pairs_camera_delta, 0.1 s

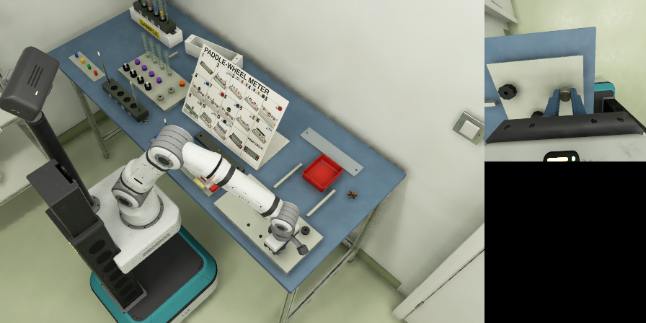R 123 283 1424, 0 56 83, -72 57 -39, 21. Base. Camera 1356, 0 -56 -83

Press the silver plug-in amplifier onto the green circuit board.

position x=+0 y=-2 z=-3 grip=-10 | base forward=+0 left=+0 turn_left=+0.0
